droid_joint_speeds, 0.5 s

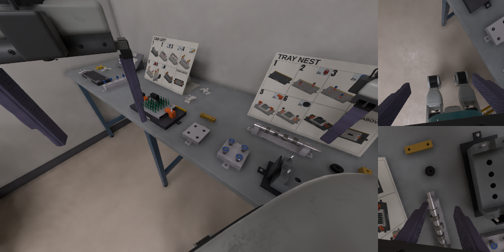R joints 65 128 -52 117 -68 98 -7, 190 -534 134, 1 1 -100, -5 100 1, 54. L joints 111 14 -68 91 -67 115 -94, 371 31 248, 0 0 -100, 0 -100 0, 128. Torso joints 283. Base. Head -26 43. Camera 145 -36 407, 66 -32 -68, -44 -90 0

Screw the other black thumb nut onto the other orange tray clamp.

[0.26, 0.26, -0.39, -0.02, -0.15, -0.05, -0.94, 0.58, 0.01, 0.00, 0.00, -0.01, 0.00, 0.01, 0.00, 0.00, -0.004, 0.000, 0.000, 0.000, 0.00, 0.00]
